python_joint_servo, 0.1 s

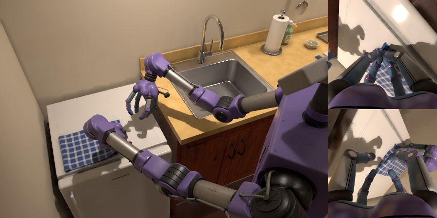R joints 41 7 73 89 -135 14, 706 -179 960, 8 52 -85, 68 60 43, 62, tips 0 -40 179, 40 0 179, 0 41 179, -40 0 179. L joints 50 -14 45 55 -111 2, 728 -27 879, -1 -47 -88, -70 63 -33, 0, tips 0 10 180, 8 -1 181, -2 -9 181, -14 -3 179. Camera 152 626 1935, 33 -64 -70, -89 -46 0
right.servo_j([0.714, 0.114, 1.265, 1.555, -2.362, 0.247])
right.gripper.move(0.062)
right.move_thumb(0.000, -0.040, 0.179)
right.move_index(0.040, 0.000, 0.179)
right.move_middle(0.000, 0.041, 0.179)
right.move_ring(-0.040, 0.000, 0.179)
left.servo_j([0.867, -0.239, 0.792, 0.956, -1.937, 0.032])
left.gripper.move(0.000)
left.move_thumb(0.000, 0.010, 0.180)
left.move_index(0.008, -0.001, 0.181)
left.move_middle(-0.002, -0.009, 0.181)
left.move_ring(-0.014, -0.003, 0.179)

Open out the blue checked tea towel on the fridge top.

right.move_thumb(0.000, -0.041, 0.179)
right.move_ring(-0.041, 0.000, 0.179)
left.servo_j([0.899, -0.238, 0.793, 0.983, -1.978, 0.067])
left.move_thumb(0.000, -0.013, 0.165)
left.move_index(-0.025, 0.000, 0.156)
left.move_middle(0.000, 0.024, 0.156)
left.move_ring(0.017, 0.000, 0.159)
